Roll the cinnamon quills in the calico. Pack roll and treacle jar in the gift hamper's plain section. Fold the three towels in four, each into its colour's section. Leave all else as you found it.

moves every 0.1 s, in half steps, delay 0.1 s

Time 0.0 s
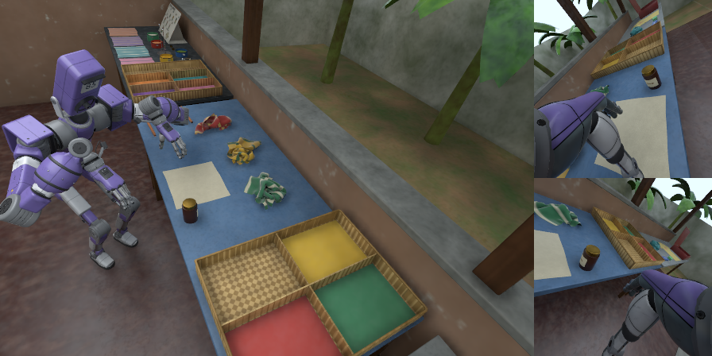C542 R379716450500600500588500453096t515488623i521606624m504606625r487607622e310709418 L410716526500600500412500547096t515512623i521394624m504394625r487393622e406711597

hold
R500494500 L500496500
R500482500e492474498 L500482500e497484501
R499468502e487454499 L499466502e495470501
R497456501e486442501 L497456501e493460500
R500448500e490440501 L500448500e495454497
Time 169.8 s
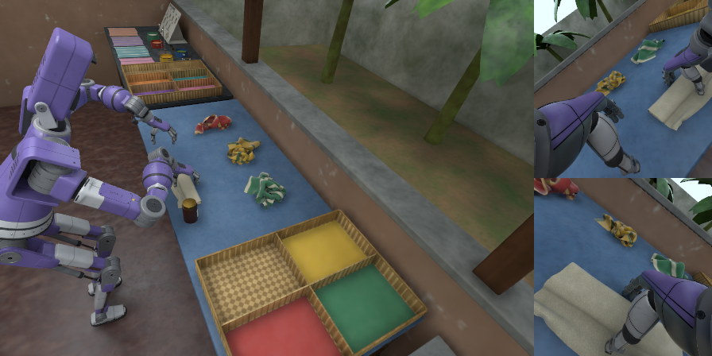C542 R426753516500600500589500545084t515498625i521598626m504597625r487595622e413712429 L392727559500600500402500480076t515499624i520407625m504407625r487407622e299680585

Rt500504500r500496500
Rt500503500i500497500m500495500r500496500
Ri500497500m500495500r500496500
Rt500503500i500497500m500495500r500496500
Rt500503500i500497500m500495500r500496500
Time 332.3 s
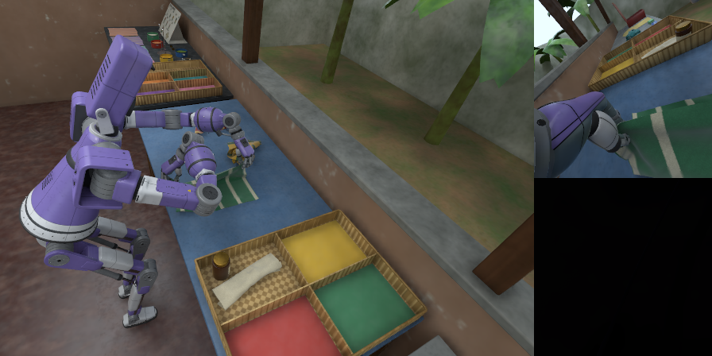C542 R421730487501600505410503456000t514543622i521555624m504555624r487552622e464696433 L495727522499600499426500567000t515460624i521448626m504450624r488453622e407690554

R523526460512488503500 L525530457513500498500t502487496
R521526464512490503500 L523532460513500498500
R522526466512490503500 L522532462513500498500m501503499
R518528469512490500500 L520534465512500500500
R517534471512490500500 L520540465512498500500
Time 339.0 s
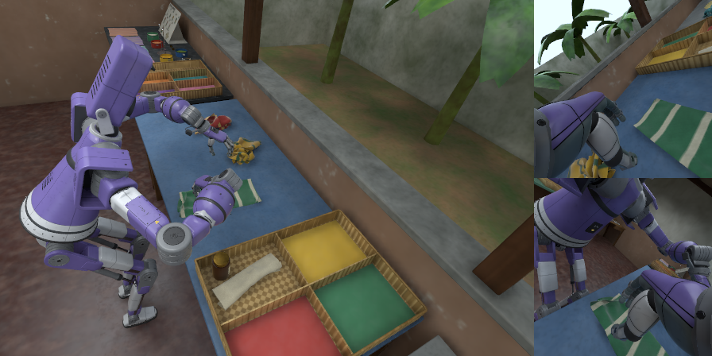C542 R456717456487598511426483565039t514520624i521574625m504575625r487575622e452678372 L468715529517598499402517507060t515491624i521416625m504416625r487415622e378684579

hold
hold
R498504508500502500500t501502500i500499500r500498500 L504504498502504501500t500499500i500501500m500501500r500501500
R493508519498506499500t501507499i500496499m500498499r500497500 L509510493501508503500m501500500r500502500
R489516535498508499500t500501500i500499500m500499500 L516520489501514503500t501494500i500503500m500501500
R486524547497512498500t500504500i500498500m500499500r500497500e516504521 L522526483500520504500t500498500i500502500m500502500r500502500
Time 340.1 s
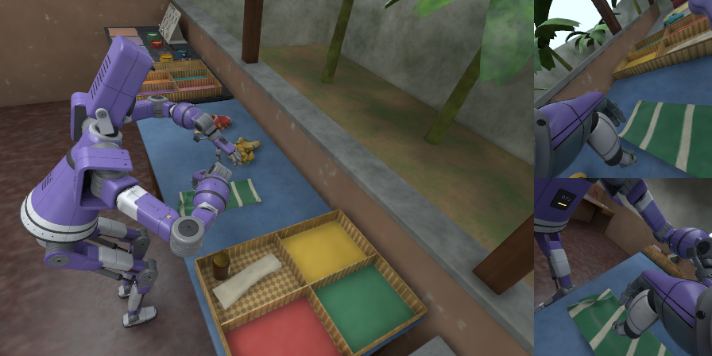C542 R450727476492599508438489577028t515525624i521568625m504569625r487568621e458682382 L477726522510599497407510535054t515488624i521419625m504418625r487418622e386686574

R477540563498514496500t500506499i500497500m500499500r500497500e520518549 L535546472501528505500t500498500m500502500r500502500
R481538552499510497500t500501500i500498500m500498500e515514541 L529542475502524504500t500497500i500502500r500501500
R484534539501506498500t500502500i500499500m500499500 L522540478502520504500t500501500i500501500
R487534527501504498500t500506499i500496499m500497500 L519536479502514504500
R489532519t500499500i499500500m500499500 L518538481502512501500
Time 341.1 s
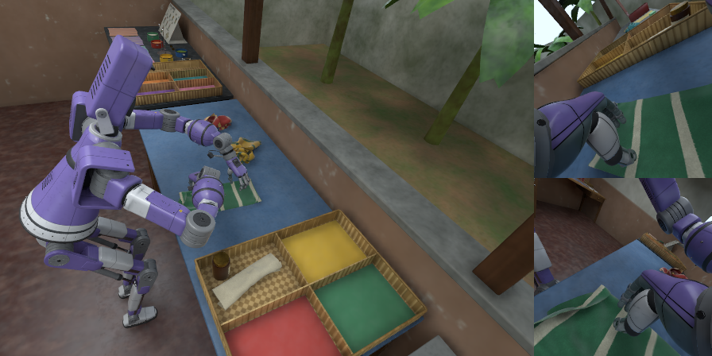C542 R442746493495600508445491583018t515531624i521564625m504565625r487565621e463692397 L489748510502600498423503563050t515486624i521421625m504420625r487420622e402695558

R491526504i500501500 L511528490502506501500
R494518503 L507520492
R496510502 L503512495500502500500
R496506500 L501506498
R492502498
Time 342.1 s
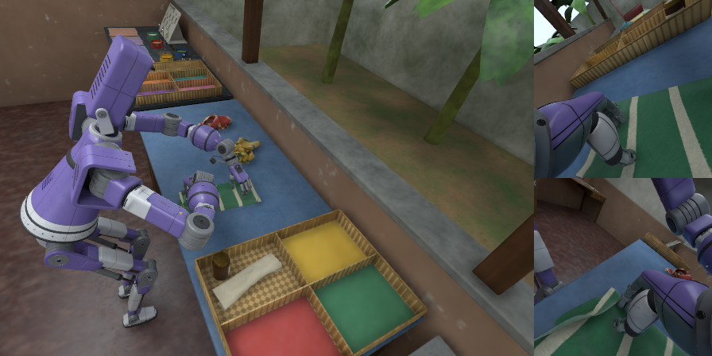C542 R435751492495600508445491583019t515530624i521564625m504564625r487565621e461695397 L490754508501600499425502566050t515486624i521421625m504420625r487420622e405697554

R470500487
R469502486
R469500486
R470500487
R470502487
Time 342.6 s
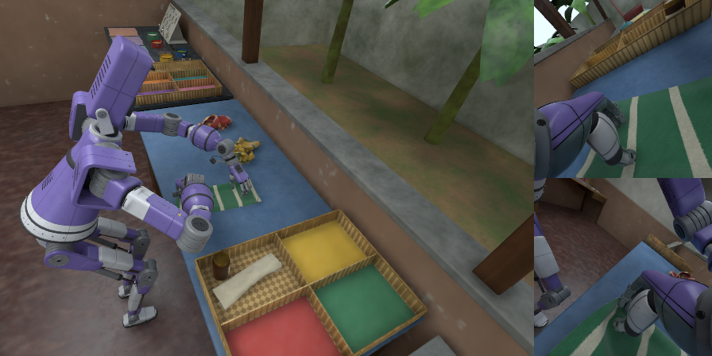C542 R427751488495600508445491583019t515530624i521564625m504564625r487565621e460695394 L490754508501600499425502566050t515486624i521421625m504420625r487420622e405697554

R469502486
R466502487
R466502487
R469502486
R472502488
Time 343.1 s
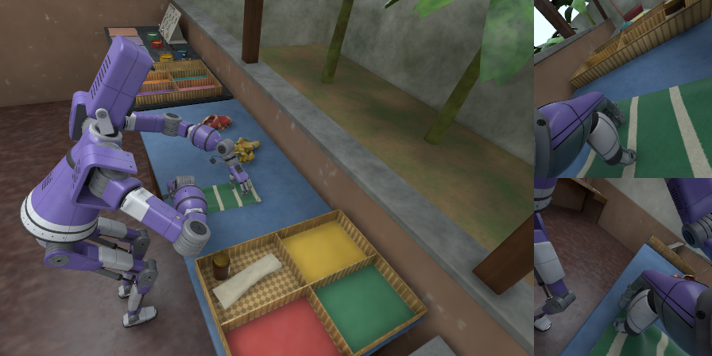C542 R419752485495600508445491583019t515530624i521564625m504564625r487565621e459697393 L490754508501600499425502566050t515486624i521421625m504420625r487420622e405697554

R476502490
R482500492
R490500494
R495500497
hold
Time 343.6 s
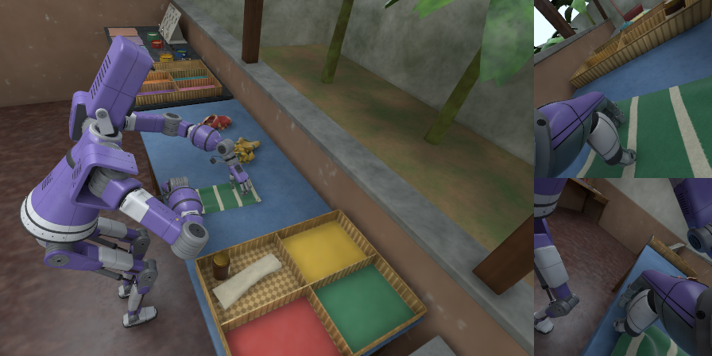C542 R414752482495600508445491583019t515530624i521564625m504564625r487565621e457699391 L490754508501600499425502566050t515486624i521421625m504420625r487420622e405697554

hold
R504494500500502500500t500498500i500502500m500502500r500502500 L499494502
R510484499500506500500t500496500i500504500m500504500r500503500 L497484505498498499500
R519474499500512500500t500495500i500505500m500505500r500505500 L495472509498498496500
R525466501500516500500t500497500i500503500m500503500r500503500 L493464512496496495500
R530460501500520500500t500495500i500504500m500504500r500505500 L492460514496494495500
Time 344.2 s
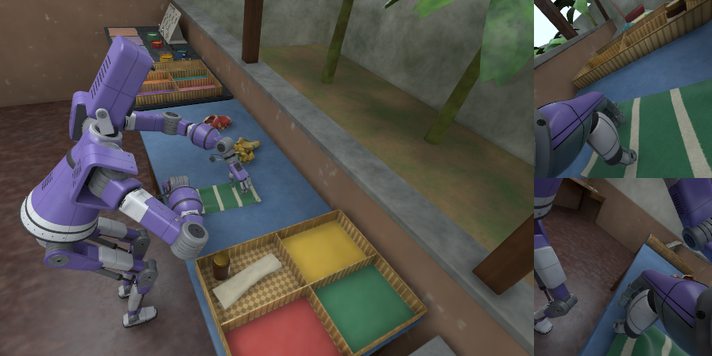C542 R416749482496600508449491586026t515526624i521568625m504567625r487568621e457697390 L490751509503600498424503565050t515486624i521421625m504420625r487420622e404696556

R532462500500522500500t500497500r500503500 L493460517496494495500
R532470500500522500500t500495500i500505500m500505500r500505500e502476485 L492462518498494496500
R531478502500522500500t500497500i500503500m500503500r500502500 L490468517497494498500
R529486503500524500500t500495500i500504500m500505500r500504500 L488476521497494498500e482486522
R527492502500524500500t500497500m500503500 L486480524498494496500
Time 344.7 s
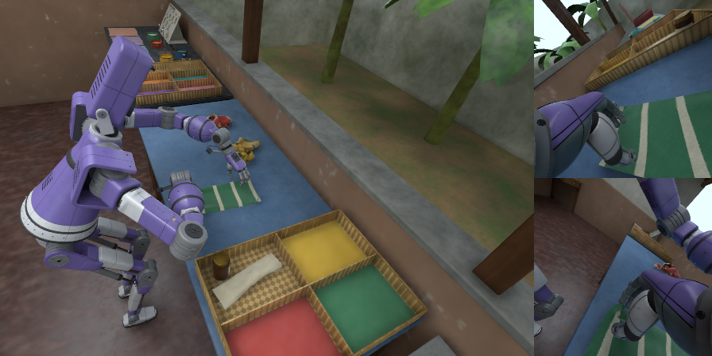C542 R425740483497600509469491595038t515521624i521574625m504574625r487574622e457691385 L487740514507600495421509560050t515486624i521421625m504420625r487420622e398692563

R526496503500524500500t500496500i500504500m500504500r500504500 L480482526498494496500
R527496505500526500500 L476484530498492496500
R527496505500526500500t500496500i500504500m500503500r500504500 L474486533498490496500
R529496506500528500500 L472484537498490496500
R529496506498530499500t500496500i500504500m500503500r500504500 L466484538498490499500
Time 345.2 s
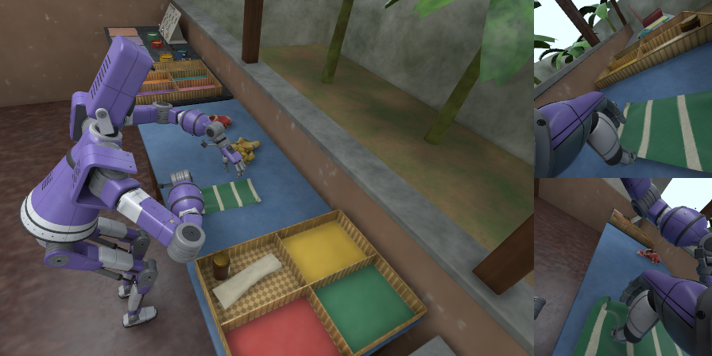C542 R432738484499600509492491599048t515515624i521579625m504579625r487579622e456692384 L482735522511599493417513554050t515486624i521421625m504420625r487420622e389691571

R530496504498530499500i500502500r500502500 L464486542498490499500
R529498506500532500500t501496500i500503500m500504500r500503500 L463488543498490496500
R531498507500532500500t501498500m500502500 L460488544498490496500e446488529
R528498507498532499500t500496500i500504500m500504500r500504500 L460488544499490497500
R529498506498532499500t500498500i500502500m500502500r500502500 L460488544499488497500
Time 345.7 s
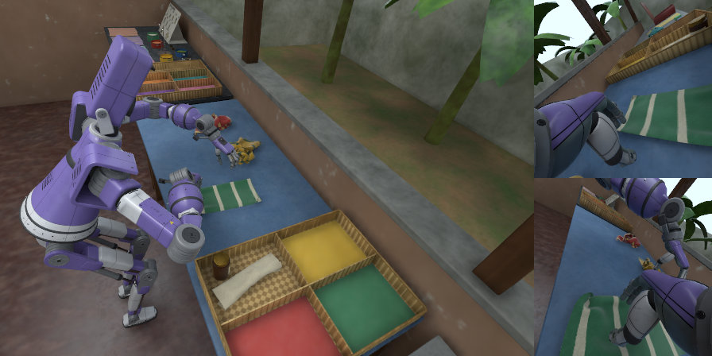C542 R441738485501600508521492597056t515511624i521583625m504583625r487583622e456695386 L472731533515599493413516546050t515486624i521421625m504420625r487420622e375688579

R529498506498532499500t500496500i500504500m500504500r500504500 L461490540497490498500
R528498507498532499500t500498500i500502500m500502500r500502500 L463490539497490498500
R527498509500532500500t500496500i500504500m500504500r500504500 L464492537498490499500
R525498508500530500500t500498500i500501500m500502500r500502500e507508523 L465492535499492497500
R525498508498530499500t500496500i500504500m500504500r500504500e510506527 L469492533499494497500
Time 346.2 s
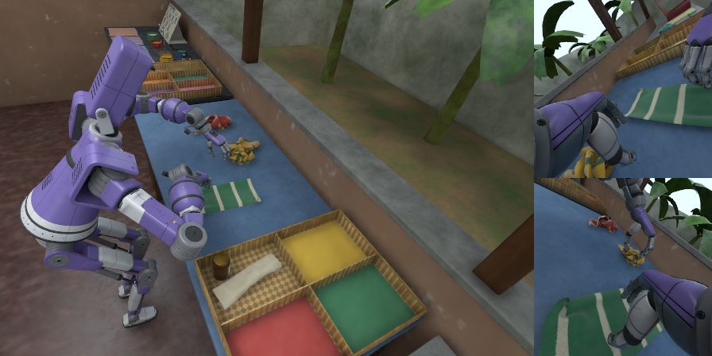C542 R448737487503600507549493587065t515507624i521587625m504587625r487588622e457698391 L462729544518598493409519537050t515486624i521421625m504420625r487420622e361686583

R525498508497530501500t500498500i500502500m500502500r500501500 L474494529498494499500
R526500511497528501500t500496500i500504500m500504500r500504500 L478496522500494500500
R526500511498528499500t500498500i500501500m500501500r500501500 L480498518500494500500
R523500511500526500500t500495500i500504500m500504500r500505500 L487498514
R520502509499524502500 L492498509
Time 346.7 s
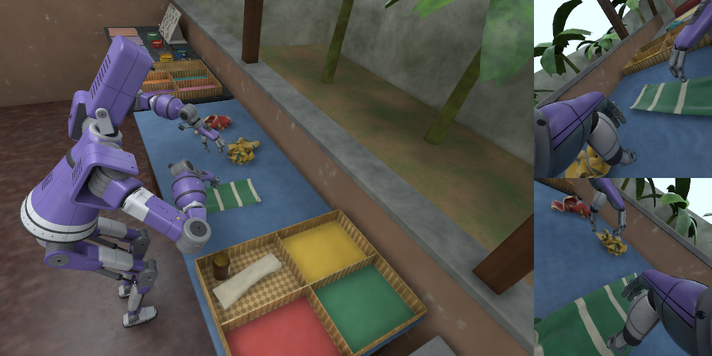C542 R455737489504600504568494573073t515503624i521591625m504591625r487592622e459701397 L456727550520598494408521532050t515486624i521421625m504420625r487420622e354684584

R522506510497524501500
R521514515497526501500t500499500
R521524519499526502500
R521534519499526502500
R518538520499524502500e497518533
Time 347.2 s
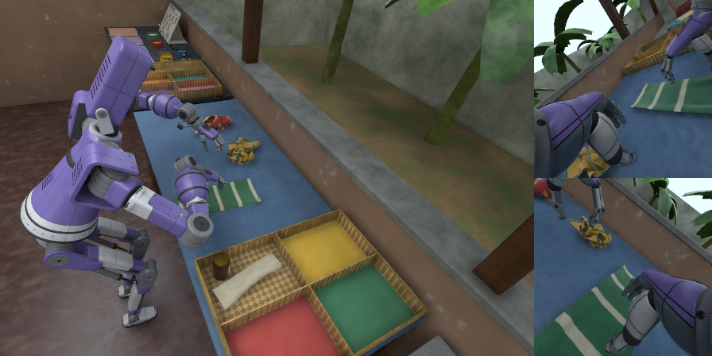C542 R461741493503600502585497553080t515499624i521594625m504594625r487595622e459706408 L455727551520598494407521532050t515486624i521421625m504420625r487420622e353684584

R515538518499520502500
R511534513499514502500
R507530509499510502500
R504522505
R502518501
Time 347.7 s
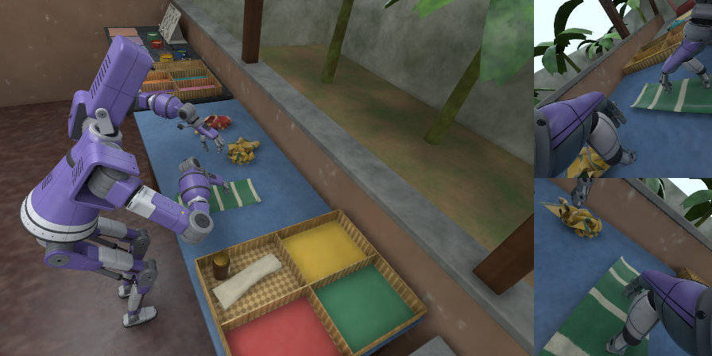C542 R464749497501600501591499540080t515499624i521594625m504594625r487595622e458709413 L455727551520598494407521532050t515486624i521421625m504420625r487420622e353684584

R500516500
R500514500
R500510500
R500506500
R500504500
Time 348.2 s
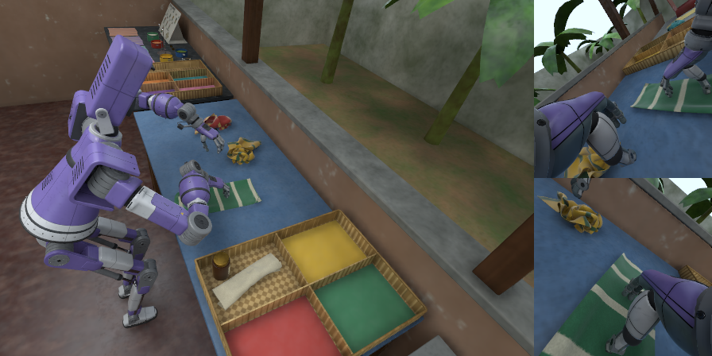C542 R464753497501600501592499540080t515499624i521594625m504594625r487595622e457711412 L455727551520598494407521532050t515486624i521421625m504420625r487420622e353684584

hold
hold
hold
Rt500503500i500498500m500499500r500494500
Rt500508501i500496501m500498500r500493500
Rt500503500i500498500m500499500r500496500
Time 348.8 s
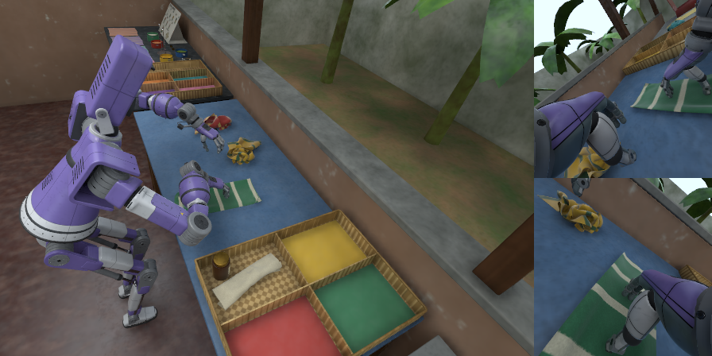C542 R464754497501600501592499540078t515500624i521593625m504594625r487592622e457711412 L455727551520598494407521532050t515486624i521421625m504420625r487420622e353684584

Rt500507500i500496500m500497500r500496500
Rt500501500i500500499r500499500
Rt500501500i500499500m500499500r500497500
Rt500506500i500496500m500497500r500497500
Rt500503500i500495500m500495500r500498500
Rt500504500i500495500r500496500
R500500500501500498500t500503500i500495500m500495500
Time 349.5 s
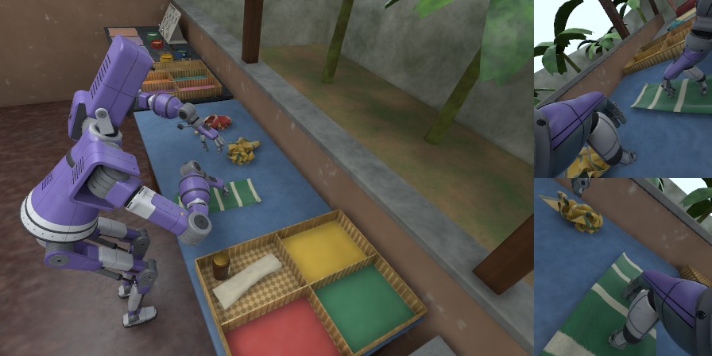C542 R464754497501600501592499540063t515509625i521587625m504589625r487586622e457711412 L455727551520598494407521532050t515486624i521421625m504420625r487420622e353684584

Rt500504500i500494500m500495500r500495500
Rt500504500i500495500m500495500r500496500
Rt500504500i500495500m500495500r500495500
Rt500504500i500495500m500495500r500495500
Rt500504500i500495500m500495500r500495500
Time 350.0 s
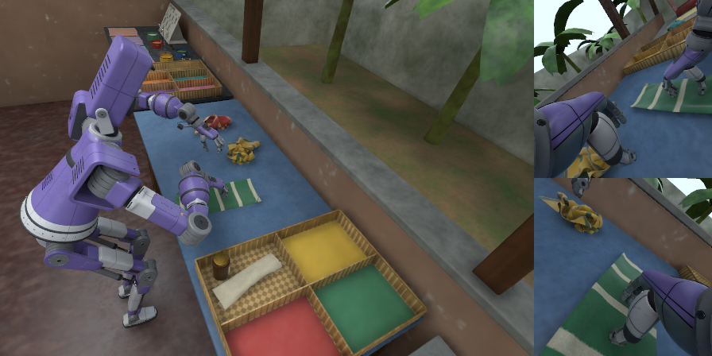C542 R464754497502600501592498540052t515513625i521579625m504581625r487580622e457711412 L455727551520598494407521532050t515486624i521421625m504420625r487420622e353684584

Rt500504500i500495500m500495500r500495500
R500500500501500498500t500509500i500495500m500495500r500495500
Rt500504500i500495500m500495500r500495500
Rt500505500i500495500m500495500r500495500
Rt500505500i500496500m500495500r500496500
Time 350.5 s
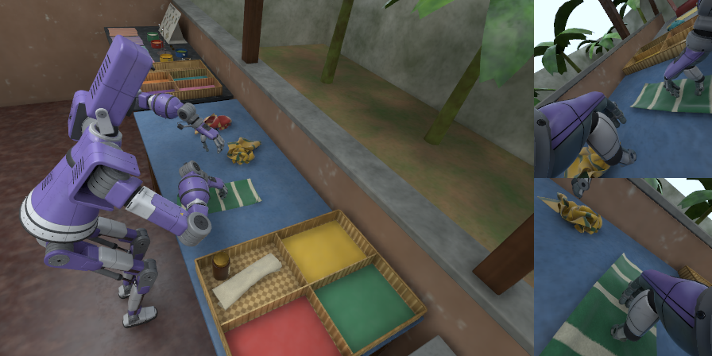C542 R464753497502600501592497540037t515520625i521571625m504573625r487572622e457711412 L455727551520598494407521532050t515486624i521421625m504420625r487420622e353684584

Ri500495500m500495500r500495500
Rt500506500m500495500
Rt500506500i500495500m500495500r500495500
Rt500506500m500495500
Rt500506499i500495500m500495500r500495500
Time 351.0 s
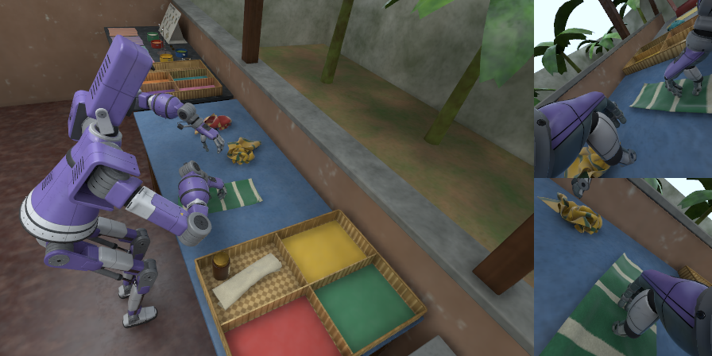C542 R464753497502600501592497540025t515525625i521565625m504566625r487565622e457711412 L455727551520598494407521532050t515486624i521421625m504420625r487420622e353684584

Rt500506499m500496500
Rt500504500i500499500m500499500r500497500
Rt500505499i500498499m500499500r500495500
Rt500501500i500499500m500499500r501500500
Rt500502499i500499500m500499500r500498500
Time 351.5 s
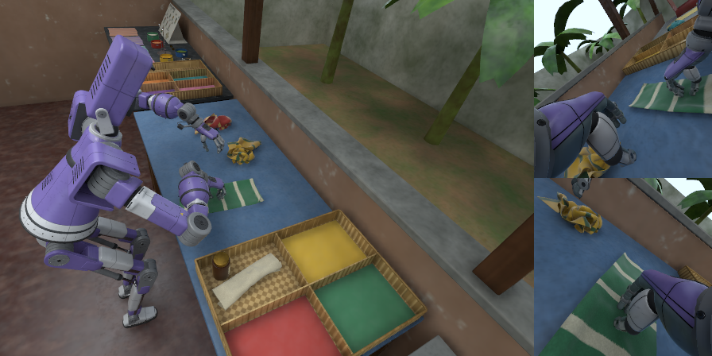C542 R464754497502600501592497540013t515532624i521560625m504561625r487559622e456711412 L455727551520598494407521532050t515486624i521421625m504420625r487420622e353684584

Rt501506498i500497499m500498499r500497500
R501500498t500503500i500498500m500497500r500499500
Rt500502500i500498500m500499500r500497500
Rt500506498i500496499m500498499
Rt500499501i500499500m500499500r500501500
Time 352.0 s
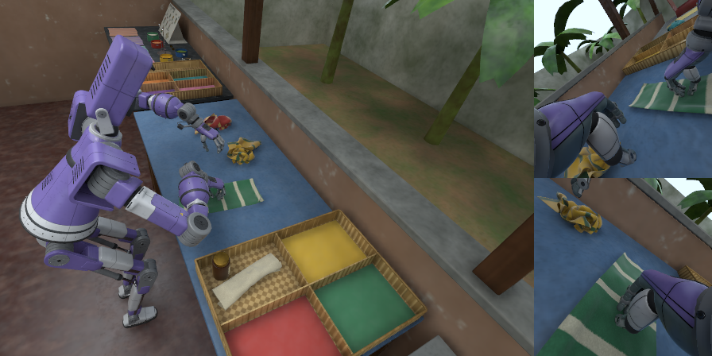C542 R464754497503600501592497540006t515537623i521557625m504558625r488557622e456711412 L455727551520598494407521532050t515486624i521421625m504420625r487420622e353684584

Rt500499500r500499500
Rt500503500i500498500m500499500r500498500
Rt500499501i500501501m500500501r500501500
Rt500502501i500497500m500496500r500497500
Rt499501501i500497500r500494500
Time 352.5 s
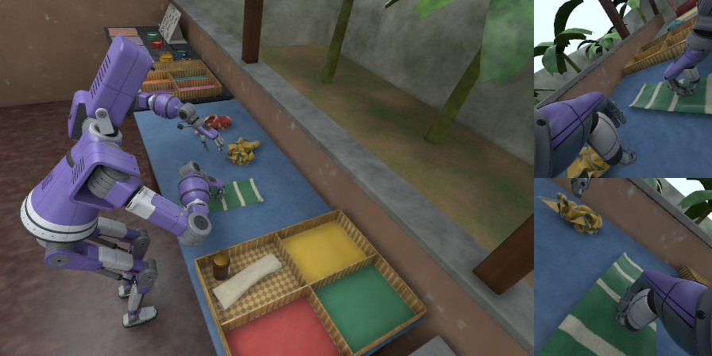C542 R464754497503600501592497540002t515539624i521555625m504557625r487555622e456711412 L455727551520598494407521532050t515486624i521421625m504420625r487420622e353684584

R500500500499500497500t500504500i500495500m500495500r500494500
Rt500504500i500496500m500495500r500494499
R499500502500500500500t500505500i500496500m500495500
Rt500505500i500495499m500495500r500498500
R500500500t500506500
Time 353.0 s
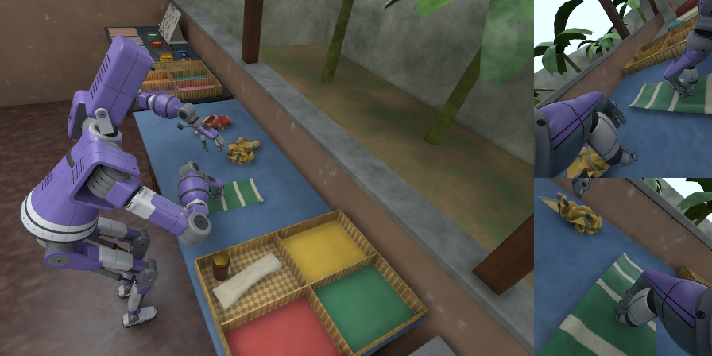C542 R464753497503600501592497540000t515541625i521551626m504549626r487547621e456712412 L455727551520598494407521532050t515486624i521421625m504420625r487420622e353684584

Rt501505499m500499500
Rt501511496i499493497m500497498
R500498500t501509496i499494498m500498498r500501500
R500496500t501501498i500501500m500504499r500507500
R500492500499500502500t501499499i500505501m500506500
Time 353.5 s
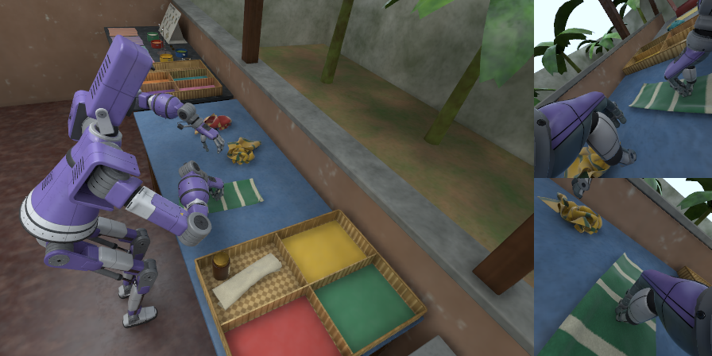C542 R464753497503600501592497540000t514542625i521551626m504549625r487547622e456711412 L455727551520598494407521532050t515486624i521421625m504420625r487420622e353684584

R500490500t501492500i500508500m500511500r500511500
R500492500499500502500t501498500i500505500m500504500r500504500
Rt500493500i500508499m500507500r500508500
Rt500498500i500503499m500501500r500502500
Rt500493500i500508500m500507500r500507500
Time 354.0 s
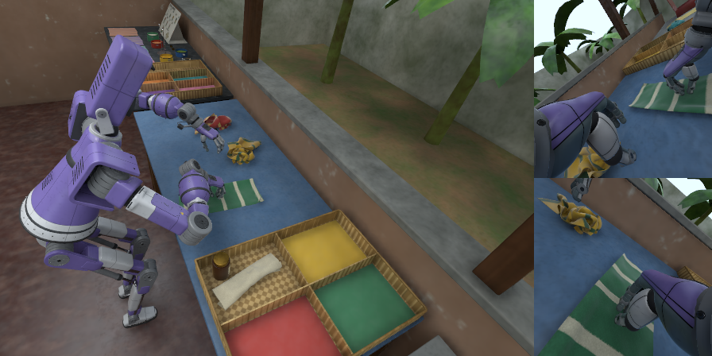C542 R464751497502600501592498540007t515535625i521558625m504559625r487559622e457711413 L455727551520598494407521532050t515486624i521421625m504420625r487420622e353684584

Rt500497500i500503500m500503500r500503500
Rt500492500i500508500m500508500r500508500
R502500501499500502500t500497500i500503500m500503500r500503500
Rt500492500i500508500m500507500r500507500
Rt500489500i500511500m500511500r500510500
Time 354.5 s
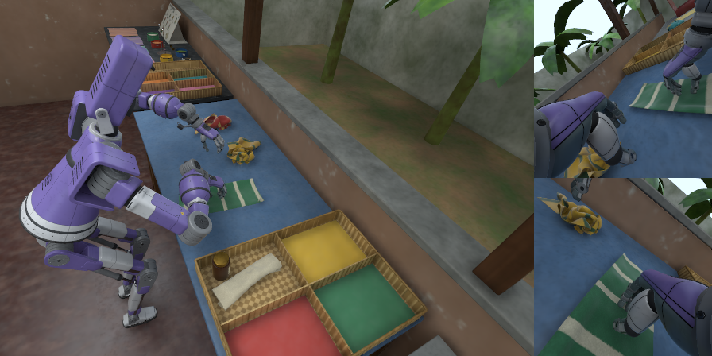C542 R464752497501600500592499540022t515528625i521566625m504566625r487567622e457711413 L455727551520598494407521532050t515486624i521421625m504420625r487420622e353684584

Rt500484500i500515500m500515500r500514500
Rt500482500i500517500m500516500r500516500
Rt500482500i500518500m500518500r500518500
Rt500486500i500514500m500514500r500515500
hold
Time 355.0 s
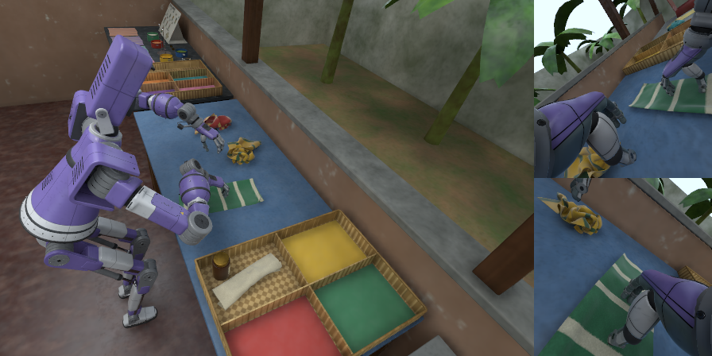C542 R464751497501600500592499540069t515505625i521590626m504589625r487589622e457711413 L455727551520598494407521532050t515486624i521421625m504420625r487420622e353684584

hold
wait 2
R500502500
R500506500
R498508499
R498510499
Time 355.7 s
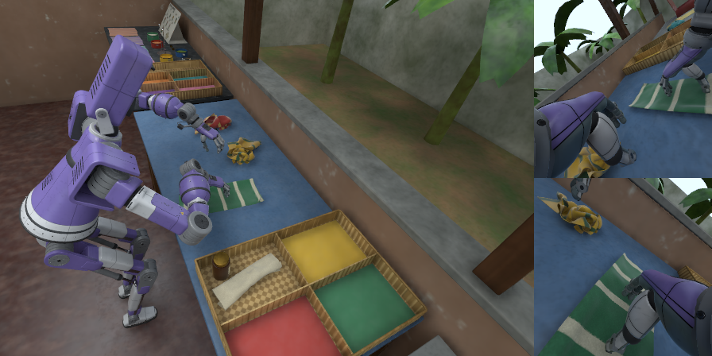C542 R464752497501600500592499540080t515499625i521594626m504594625r487595622e457711413 L455727551520598494407521532050t515486624i521421625m504420625r487420622e353684584

R500510500
R501508498
R500506500
Rr500498500
R500504500t500505500i500497500m500498500r500494500
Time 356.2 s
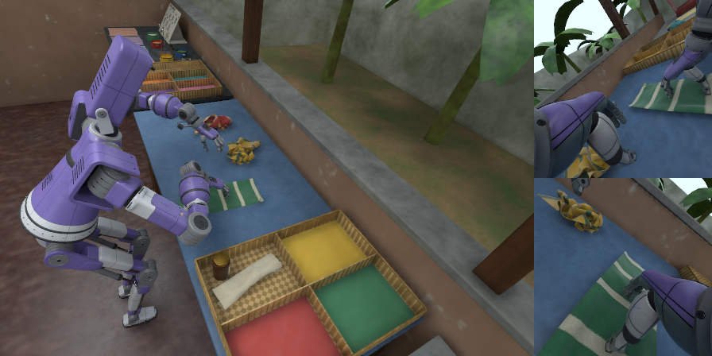C542 R464754497501600500592499540080t515499625i521594626m504594625r487595622e456712412 L455727551520598494407521532050t515486624i521421625m504420625r487420622e353684584

Rt500506500i500496500
Rm500497500
Ri500498500m500497500r500497500
Rt500505500i500498500m500496500r500497500
Ri500498500r500497500
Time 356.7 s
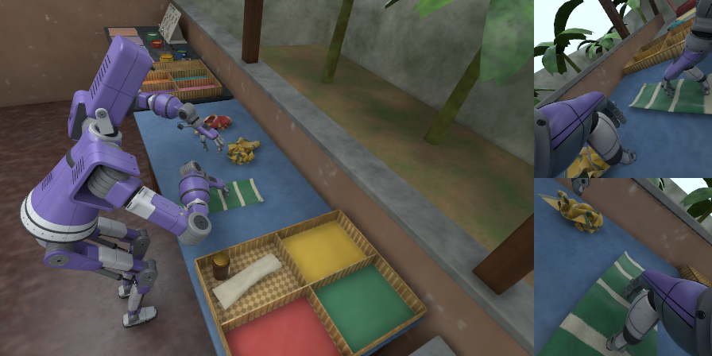C542 R464754497501600500592499540073t515502624i521590625m504592625r487588622e456712412 L455727551520598494407521532050t515486624i521421625m504420625r487420622e353684584

Rt501506500i500497500m500496500r500497500
Rt501512500i500494500m500495500r500497500
R500504500501500498500t501516500i500492500m500493500
Rt501520499i500489500m501492500r500497500
Rt501517498i500490499m501492499r500495500
Ri500492499m500492499r500492500
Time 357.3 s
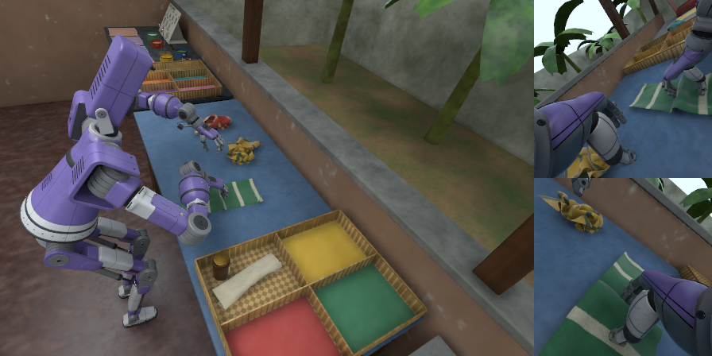C542 R464754497501600501592499540052t515515624i521581626m504584625r487584622e456712412 L455727551520598494407521532050t515486624i521421625m504420625r487420622e353684584

Ri500494499m500493500r500491500
R502504501501500498500t500501500i500498500m500496500r500495500
R500502500t500496501i500500501m500499500r500499500
Rt500493502i500503501m500501501r500502500
Rt500492502r500503500
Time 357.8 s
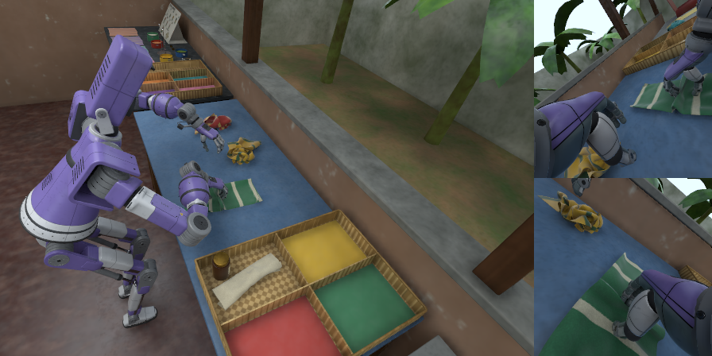C542 R464754497502600501592498540035t515524623i521574625m504575624r487575622e456712412 L455727551520598494407521532050t515486624i521421625m504420625r487420622e353684584

Rt499492501i500503500r500502500
Rt499492501
Ri500501500
Rt500493501
Rt500494500
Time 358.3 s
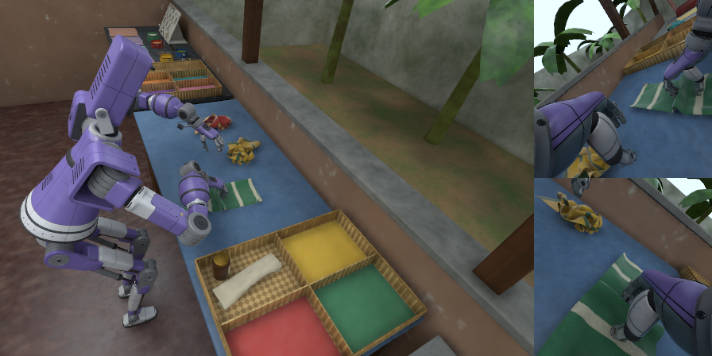C542 R464754497502600501592498540044t515517625i521577625m504577625r487577622e456712412 L455727551520598494407521532050t515486624i521421625m504420625r487420622e353684584

hold
R500504500498500503500e505494503
R500502500496500507500t500497500i500499500
R503500499496500511500r500499500
R504498500495500513500t500506500i500497500m500498500r500494500
R503500502496500511500t501512499i500495499m500497499
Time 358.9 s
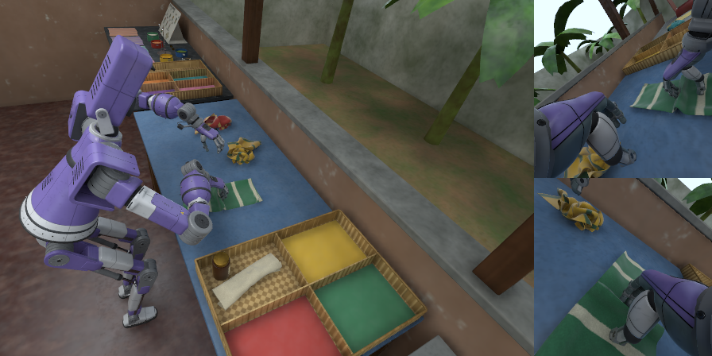C542 R464754497497600499592503540049t515513624i521577626m504577625r487577622e457710413 L455727551520598494407521532050t515486624i521421625m504420625r487420622e353684584

R502500501496500507500t500502500i500499500m500499500r500499500
R502500501t500502500i500498500m500498500r500501500
R503500502499500502500t500503500i500497500r500497500
R506502501t500501500i500499500m500499500r500498500
R506502501t500504500i500496500m500496500r500495500 L500500500
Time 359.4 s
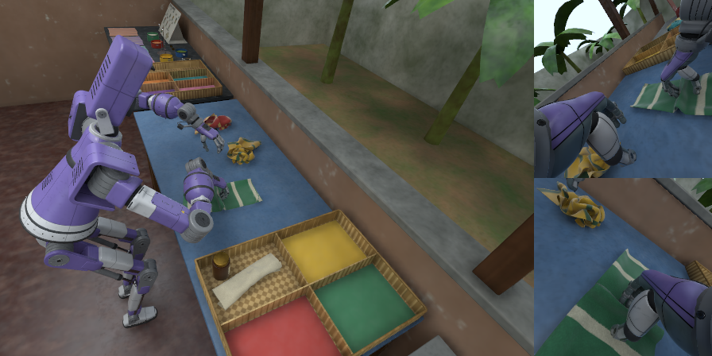C542 R465753497492600496591509540038t515520624i521573625m504574625r487573622e458710414 L455727551520598494407521532050t515486624i521421625m504420625r487420622e353684584

R508502502t500504500i500496500m500496500
R507502504i500496500m500496500r500495500
R505502503t500504500i500496500m500496500
R503502502t500504500i500497500m500496500r500496500
R503502502t500504500i500497500m500496500
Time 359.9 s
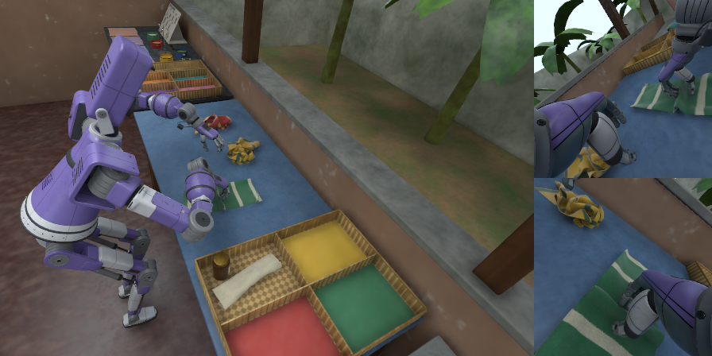C542 R466753498491600496591510540027t515525624i521567625m504568625r487567622e458709415 L455727551520598494407521532050t515486624i521421625m504420625r487420622e353684584

R503502502501500498500t500504500i500497500m500496500r500496500
R503502502t500504500i500497500m500496500
R504502500501500498500t500504500i500497501m500496501r500495500
R503500499502500497500t500504500i500497500m500496500
R502502501t499504500i500496500m500496500r500496500
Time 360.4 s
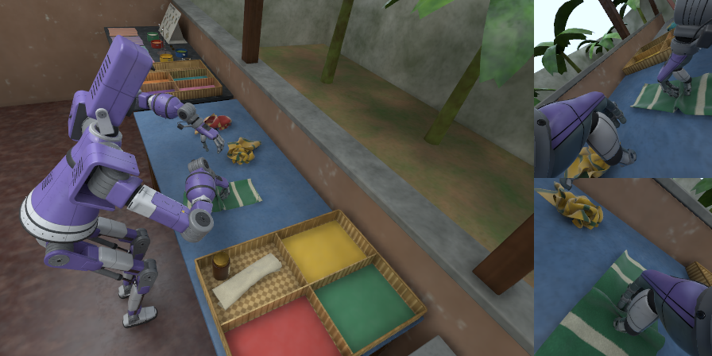C542 R468753498493600497591508540014t516532624i521561625m504561625r487561622e458710414 L455727551520598494407521532050t515486624i521421625m504420625r487420622e353684584

R502502501501500498500t499504500i500495500m500496500
R502502501501500498500t500504500m500495500r500494500
Rt500505500i500495500m500495500r500494500
R500502500501500498500t500506500i500494500m500494500r500494500
Rt500507500i500494500m500494500r500494499
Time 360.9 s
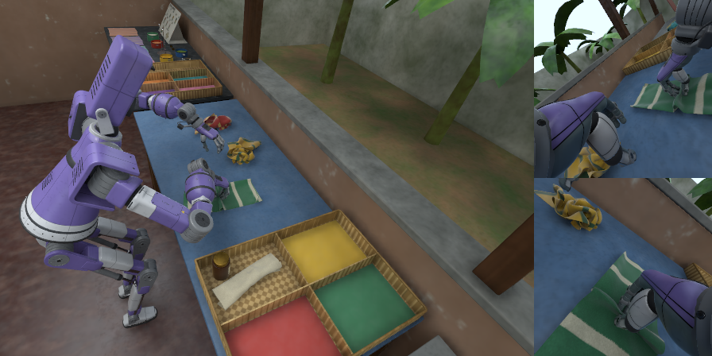C542 R468754499495600498591506540007t515534625i521558626m504556626r487554622e458710414 L455727551520598494407521532050t515486624i521421625m504420625r487420622e353684584

Rt500502499i500492499m500493499r500494499
Ri500492498m500493499
Rt501512497m500497499
Rt502521494i499492497m500497498
Rt503529490i499488495m500496496
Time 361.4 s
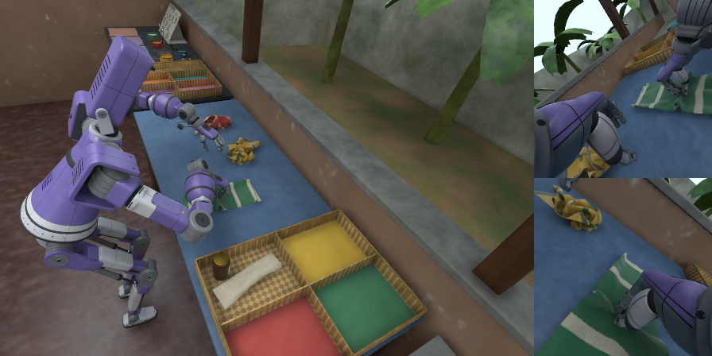C542 R468754499495600498592505540001t515535626i521551626m504550626r487547621e458710414 L455727551520598494407521532050t515486624i521421625m504420625r487420622e353684584

hold
Rm501493496
Rt502526490
hold
R500500500
R500496500499500497500
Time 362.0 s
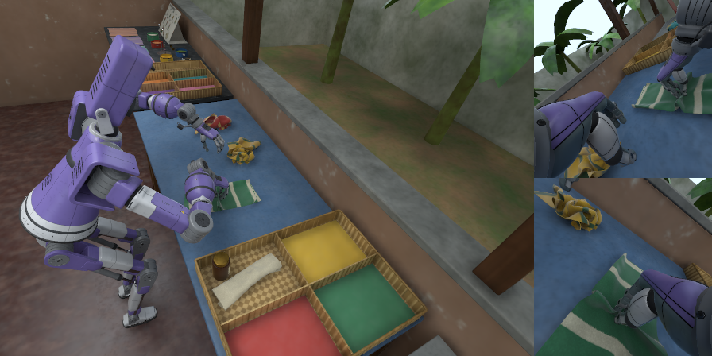C542 R468753498495600498592505540000t515537626i523552626m504552626r487547621e458710414 L455727551520598494407521532050t515486624i521421625m504420625r487420622e353684584

R499490502500500496500
R497484501503500495500
R498480499503500495500
R501478498503500495500
R500470500502500492500
